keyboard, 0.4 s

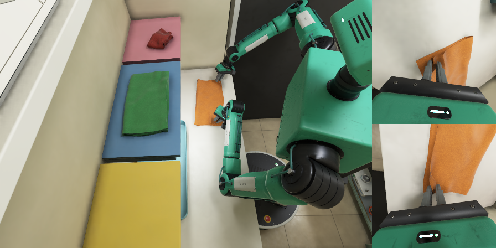R 139 1005 915, -37 92 -11, -85 -39 -37, 11. L 106 1005 597, -37 91 20, -78 -42 47, 11. Base. Camera 1027, -7 86 50, 100 8 0

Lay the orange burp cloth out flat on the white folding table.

R> d2 r2 w1 z22 L> d2 r3 s2 z22
